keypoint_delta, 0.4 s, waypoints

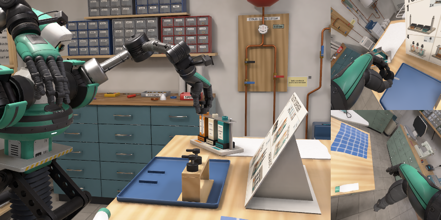R -245 99 823, 0 100 0, 68 0 -73, 96, tips 15 -12 123, 21 106 124, 4 106 125, -13 107 122, -28 104 102. L 121 216 1338, 0 100 0, -67 0 -74, 25, tips 15 -26 124, 24 -67 125, 6 -65 125, -10 -43 56, -22 -42 51. Camera 435, 0 16 99, 100 2 0

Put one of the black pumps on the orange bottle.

R500500500 L522485648517500507481499496t501483496i499510497m500508496r500500500l500500500
